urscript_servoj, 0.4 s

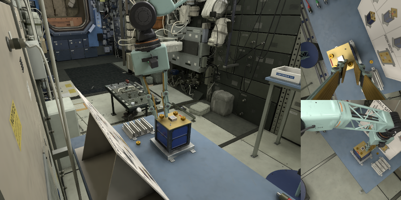R joints 21 55 67 4 68 -83, 899 -309 975, -13 13 -98, 86 -48 -18, 25. Torso joints 152. Camera 1262 250 1327, -45 -79 -42, -87 50 -1
servoj([0.3674, 0.9565, 1.1705, 0.0754, 1.1870, -1.4552])
rq_move(218)
set_torso([0.152])

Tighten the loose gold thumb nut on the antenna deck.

servoj([0.3667, 0.9558, 1.1715, 0.0748, 1.1855, -2.1156])
